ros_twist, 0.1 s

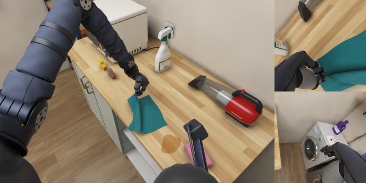R 546 74 1253, 0 0 -100, 100 0 0, 96, tips 15 -12 123, 21 106 124, 4 106 125, -13 107 122, -28 104 102. L 284 631 971, -25 -16 -95, -77 -56 30, 0, tips 15 -41 124, 21 -51 126, 7 -50 127, -12 -47 122, -28 -48 109. Camera 410 14 1651, -14 67 -73, 99 15 -5

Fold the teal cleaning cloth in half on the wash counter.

right_twist: {linear: {x: 0.000, y: 0.000, z: 0.000}, angular: {x: 0.00, y: 0.00, z: 0.00}}
right_gripper: {position: 0.096}
right_thumb: {thumb_x: 0.000, thumb_y: 0.000, thumb_z: 0.000}
right_index: {index_x: 0.000, index_y: 0.000, index_z: 0.000}
right_middle: {middle_x: 0.000, middle_y: 0.000, middle_z: 0.000}
right_ring: {ring_x: 0.000, ring_y: 0.000, ring_z: 0.000}
right_little: {little_x: 0.000, little_y: 0.000, little_z: 0.000}
left_twist: {linear: {x: 0.069, y: 0.052, z: -0.069}, angular: {x: -0.37, y: 0.52, z: 0.00}}
left_gripper: {position: 0.000}
left_thumb: {thumb_x: 0.000, thumb_y: 0.000, thumb_z: 0.000}
left_index: {index_x: 0.000, index_y: 0.000, index_z: 0.000}
left_middle: {middle_x: 0.000, middle_y: 0.000, middle_z: 0.000}
left_ring: {ring_x: 0.000, ring_y: 0.000, ring_z: 0.000}
left_little: {little_x: 0.000, little_y: 0.000, little_z: 0.000}
